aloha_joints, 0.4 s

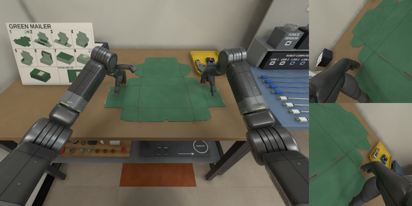R joints 69 18 -23 62 25 -83 -3, 702 -272 808, -9 -14 -99, 98 17 -11, 96, tips 15 -12 123, 21 106 124, 4 106 125, -13 107 122, -28 104 102. L joints 72 15 -38 64 29 -84 13, 697 174 809, -9 14 -99, -98 15 11, 96, tips 15 12 123, 21 -106 124, 4 -106 125, -13 -107 122, -28 -104 102. Torso joints 180. Base. Head 0 37. Camera 166 0 1261, 69 0 -73, 0 -100 0
[1.265, 0.260, -0.662, 1.111, 0.505, -1.459, 0.232, 1.00, 0.015, 0.012, 0.123, 0.021, -0.106, 0.124, 0.004, -0.106, 0.125, -0.013, -0.107, 0.122, -0.028, -0.104, 0.102, 1.202, 0.320, -0.393, 1.075, 0.443, -1.457, -0.048, 1.00, 0.015, -0.012, 0.123, 0.021, 0.106, 0.124, 0.004, 0.106, 0.125, -0.013, 0.107, 0.122, -0.028, 0.104, 0.102, 0.180, 0.000, 0.000, 0.000, 0.001, 0.645]

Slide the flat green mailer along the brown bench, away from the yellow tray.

[1.238, 0.265, -0.664, 1.128, 0.497, -1.446, 0.240, 1.00, 0.015, 0.012, 0.123, 0.021, -0.106, 0.124, 0.004, -0.106, 0.125, -0.013, -0.107, 0.122, -0.028, -0.104, 0.102, 1.177, 0.321, -0.393, 1.086, 0.440, -1.440, -0.043, 1.00, 0.015, -0.012, 0.123, 0.021, 0.106, 0.124, 0.004, 0.106, 0.125, -0.013, 0.107, 0.122, -0.028, 0.104, 0.102, 0.180, 0.000, 0.000, 0.000, 0.002, 0.645]
